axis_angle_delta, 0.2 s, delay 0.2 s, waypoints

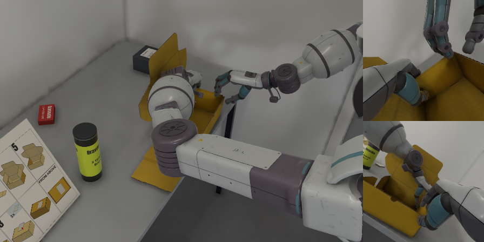R 591 -404 919, 51 5 -86, 85 8 51, 29, tips 21 33 153, 30 82 155, 6 83 155. L 734 -415 857, 11 -25 -96, -7 96 -26, 8, tips 22 -45 152, 30 -73 153, 6 -75 154. Base. Camera 204 752 1810, 33 -69 -65, -88 -47 4

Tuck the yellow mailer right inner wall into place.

right position: 0.3 -0.1 0.0; gripper: 2.8; thumb: 0.0 0.0 0.0; middle: 0.0 0.0 0.0
left position: 0.0 -0.1 0.0; gripper: 0.0; thumb: 0.0 -0.7 -0.1; index: 0.0 0.6 -0.2; middle: 0.0 0.4 -0.1
base: 0.0 0.0 0.0
